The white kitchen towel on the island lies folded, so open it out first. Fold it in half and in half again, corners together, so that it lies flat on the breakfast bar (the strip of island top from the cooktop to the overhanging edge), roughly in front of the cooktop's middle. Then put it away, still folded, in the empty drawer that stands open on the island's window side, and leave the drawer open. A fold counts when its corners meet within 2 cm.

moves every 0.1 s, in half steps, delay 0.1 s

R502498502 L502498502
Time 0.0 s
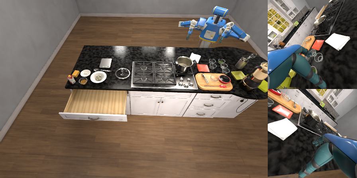C552 R719804749500600500447500415096t515488623i521606624m504606625e707794840 L823788704500600500553500585096t515512623i521394624m504394625e907778703

B500498501
B500493504
B501485507
B502477511
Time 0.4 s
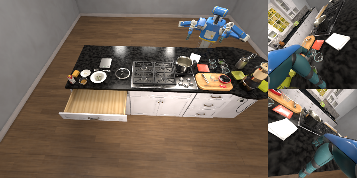C552 R718803749500600500448500415096t515488623i521606624m504606625e704794840 L823788705500600501552500585096t515512623i521394624m504394625e906778705

B502469515
B503461519
B503455522
B504449525
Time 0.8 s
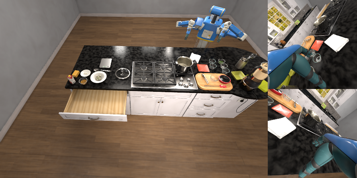C552 R708804750500600500452500412096t515488623i521606624m504606625e690794840 L815788711500600500548500588096t515512623i521394624m504394625e898777715

B504444527
B505439530
B506434533
B506431534
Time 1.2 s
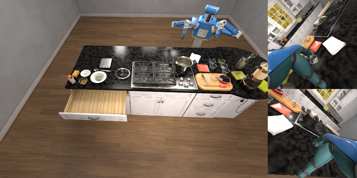C552 R693803750500600500460500408096t515488623i521606624m504606625e668794838 L803788720500600500540500592096t515512623i521394624m504394625e886778731

B507427536
B507425537
B507424537
B506424537
